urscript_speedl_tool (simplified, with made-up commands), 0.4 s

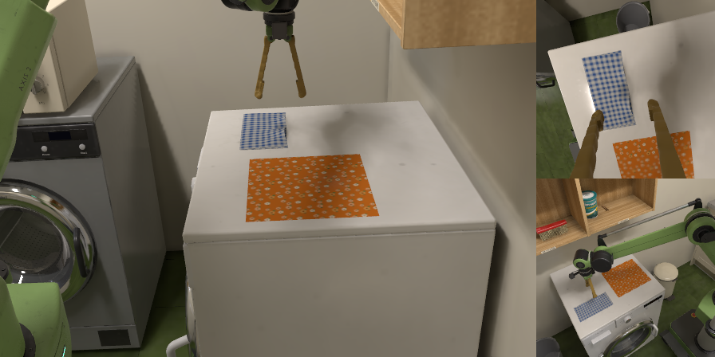R 4 461 1306, -3 100 0, 100 3 0, 83. Camera 1414, -2 46 89, 100 5 0

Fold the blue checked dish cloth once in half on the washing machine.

speedl(in_tool([0.000, -0.031, -0.066, -0.16, 0.00, 0.00]), a=5)
rq_move(0)
